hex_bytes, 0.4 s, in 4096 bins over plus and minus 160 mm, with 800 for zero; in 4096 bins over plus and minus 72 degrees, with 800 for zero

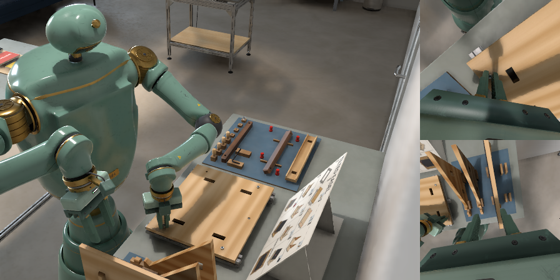R -224 723 696, 23 97 -12, -40 -2 -92, 45. L -121 988 978, 0 100 0, 96 0 29, 9. Base. Camera 1037, 1 56 83, 100 -2 0

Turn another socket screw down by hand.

8008008008008008009768008018008067FBBD3F1B800800800
